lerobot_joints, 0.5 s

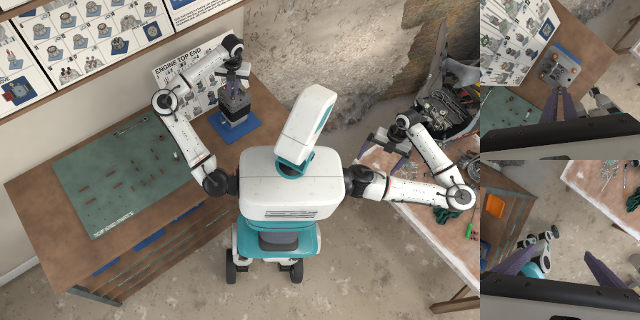R joints 73 109 -56 135 -63 105 -119, 196 -388 179, -18 10 -98, -50 -87 0, 128. L joints 121 36 -98 89 -65 101 43, 466 185 286, 0 0 -100, -17 -99 1, 12. Torso joints 401. Base. Camera -430 190 1465, 45 -2 -89, -1 -100 2
{"right_j1.pos": 73.3, "right_j2.pos": 108.6, "right_j3.pos": -56.0, "right_j4.pos": 134.6, "right_j5.pos": -63.0, "right_j6.pos": 104.9, "right_j7.pos": -119.0, "right_grip.pos": 100, "left_j1.pos": 120.9, "left_j2.pos": 36.3, "left_j3.pos": -97.6, "left_j4.pos": 88.6, "left_j5.pos": -65.1, "left_j6.pos": 101.2, "left_j7.pos": 43.4, "left_grip.pos": 9, "t1.pos": 401.0, "forward.pos": 0.0, "left.pos": 0.0, "turn_left.pos": 0.0}

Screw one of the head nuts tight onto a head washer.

{"right_j1.pos": 73.3, "right_j2.pos": 108.6, "right_j3.pos": -56.1, "right_j4.pos": 134.6, "right_j5.pos": -63.0, "right_j6.pos": 104.9, "right_j7.pos": -119.0, "right_grip.pos": 100, "left_j1.pos": 120.1, "left_j2.pos": 36.3, "left_j3.pos": -98.0, "left_j4.pos": 89.8, "left_j5.pos": -65.8, "left_j6.pos": 100.4, "left_j7.pos": 44.2, "left_grip.pos": 0, "t1.pos": 401.0, "forward.pos": 0.0, "left.pos": 0.0, "turn_left.pos": 0.0}
